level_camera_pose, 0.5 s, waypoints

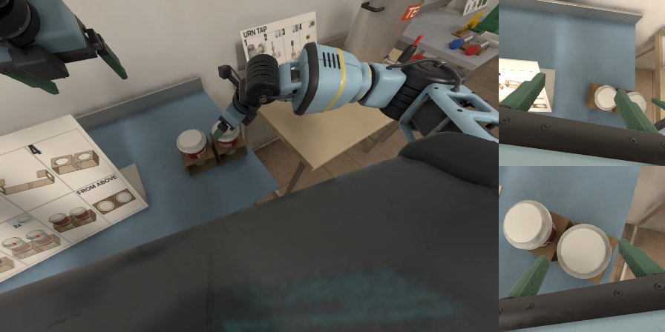R -69 378 382, -46 85 27, 50 0 86, 104. L -293 174 289, -23 84 49, 91 1 41, 104. Base. Head -19 59. Camera 523, 0 86 52, 100 0 0
R483594345454585527550500586104 L427543322477584549591501541104 B500500500 E500500

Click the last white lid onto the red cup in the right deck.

R500579335454584527550500587103 L427544322
